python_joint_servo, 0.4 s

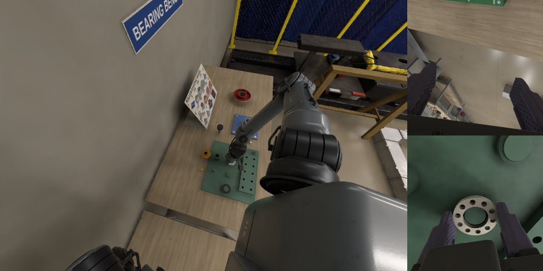R joints -16 80 -52 114 -26 -32 142, 140 -411 899, 0 0 -100, -69 -72 0, 55. L joints 118 19 -123 135 -70 43 11, 200 189 1239, -53 37 -76, -15 -93 -35, 94. Torso joints 649. Base. Head -66 60. Camera 187 -61 1765, 20 -45 -87, -91 -41 0
right.servo_j([-0.273, 1.397, -0.905, 1.996, -0.456, -0.555, 2.472])
right.gripper.move(0.055)
left.servo_j([2.056, 0.329, -2.138, 2.353, -1.213, 0.742, 0.195])
left.gripper.move(0.094)
torso.move(0.649)
base.move(0.000, 0.000, 0.000)
head.move(-1.151, 1.052)

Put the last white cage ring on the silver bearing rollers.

right.servo_j([-0.312, 1.603, -0.911, 2.040, -0.381, -0.403, 2.521])
right.gripper.move(0.045)
head.move(-1.149, 1.051)
